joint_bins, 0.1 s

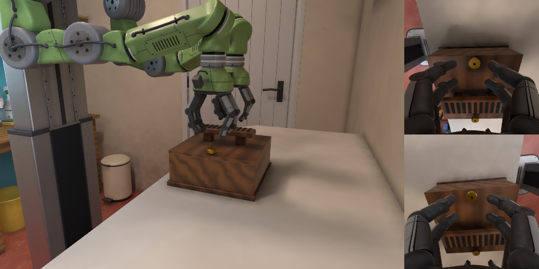R joints -12 -4 85 24 130 134 -35, 536 -101 163, 0 0 -100, -100 6 0, 50, tips 18 -33 147, 18 33 147, -18 33 147, -18 -33 147. L joints -12 -1 66 50 115 153 -56, 530 106 160, 0 0 -100, 100 -6 0, 49, tips 18 33 147, 18 -33 147, -18 -33 147, -18 33 147. Torso joints 838. Base. Camera 763 -740 333, -36 90 -26, 93 37 0

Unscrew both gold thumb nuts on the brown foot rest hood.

128 127 129 128 128 128 125 103 128 128 128 128 128 128 128 128 128 128 128 128 128 130 127 127 128 128 130 101 128 128 128 128 128 128 128 128 128 128 128 128 128 128 128 128
